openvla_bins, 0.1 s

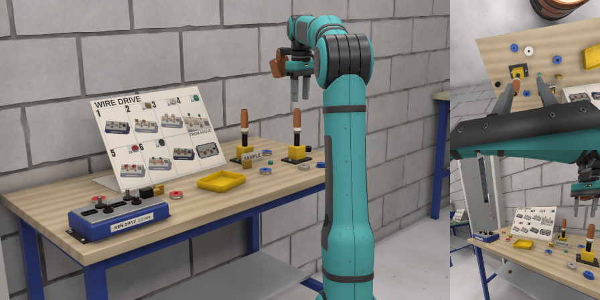R 251 -177 1729, 2 97 26, -71 20 -68, 46. Camera 517, -3 -97 -26

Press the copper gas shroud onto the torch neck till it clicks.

done
